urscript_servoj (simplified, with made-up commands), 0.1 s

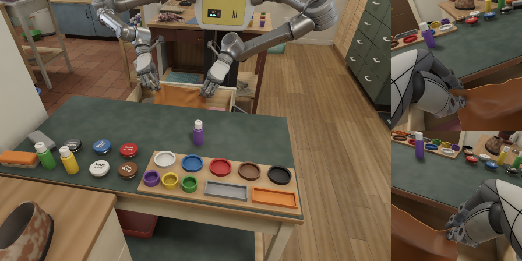R joints 31 74 -40 115 -126 44 -117, 566 -249 834, 9 40 -91, 100 -5 7, 0, tips 17 42 136, 25 54 136, 6 52 136, -11 52 131. L joints 82 41 -108 120 13 -57 136, 582 -40 830, 6 -40 -92, -100 5 -9, 0, tips 18 -45 134, 25 -59 136, 7 -57 135, -11 -52 131. Torso joints 651. Base. Camera 1506 62 1376, -77 -11 -63, -15 99 0
right: servoj([0.5432, 1.2851, -0.6913, 2.0140, -2.2073, 0.7681, -2.0347])
right: rq_move(255)
right: set_thumb([0.017, 0.042, 0.136])
right: set_index([0.025, 0.054, 0.136])
right: set_middle([0.006, 0.052, 0.136])
right: set_ring([-0.011, 0.052, 0.131])
left: servoj([1.4259, 0.7178, -1.8778, 2.0884, 0.2247, -0.9997, 2.3773])
left: rq_move(255)
left: set_thumb([0.018, -0.045, 0.134])
left: set_index([0.025, -0.059, 0.136])
left: set_middle([0.007, -0.057, 0.135])
left: set_ring([-0.011, -0.052, 0.131])
set_torso([0.651])
set_base([0.000, 0.000, 0.0000])

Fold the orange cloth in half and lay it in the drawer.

right: servoj([0.5058, 1.2845, -0.6808, 2.0502, -2.2699, 0.7724, -1.9896])
right: set_thumb([0.019, 0.059, 0.130])
right: set_index([0.023, 0.044, 0.132])
right: set_middle([0.006, 0.048, 0.134])
left: servoj([1.3988, 0.7108, -1.8837, 2.0910, 0.1796, -1.0194, 2.3797])
left: set_thumb([0.019, -0.054, 0.131])
left: set_index([0.023, -0.050, 0.133])
left: set_middle([0.006, -0.056, 0.133])
set_base([0.000, 0.000, 0.0001])
